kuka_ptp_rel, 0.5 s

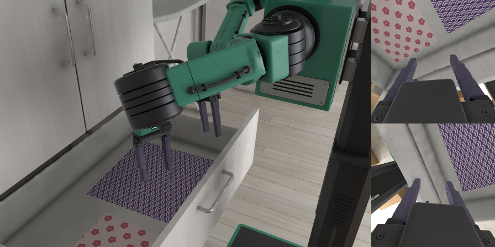R joints 84 35 -114 128 83 -64 30, 282 -20 763, -25 12 -96, 84 -46 -27, 48. L joints 80 61 -112 127 73 -78 46, 337 205 751, -16 10 -98, -41 -91 -3, 64. Torso joints 707. Camera -77 839 1369, 39 -75 -53, -89 -46 0

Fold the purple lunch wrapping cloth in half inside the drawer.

R: PTP_REL {A1 -5.20, A2 -4.11, A3 -9.05, A4 -16.97, A5 -8.03, A6 -0.98, A7 4.63}
R: GRIP(54.8)
L: PTP_REL {A1 -9.80, A2 -14.69, A3 -7.07, A4 -12.70, A5 -7.49, A6 7.70, A7 -2.28}
L: GRIP(60.0)
